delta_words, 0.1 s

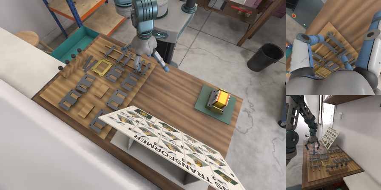R 10 542 439, 1 100 0, -51 0 -86, 83, tips 0 -51 158, 125 0 138, 0 51 157, -124 0 138. Base. Camera 617, 1 91 42, 100 -1 0

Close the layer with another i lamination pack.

R left 20 down 11 away 11 tipaway 0t500500500i500500500m500500500r500500500 B500500500
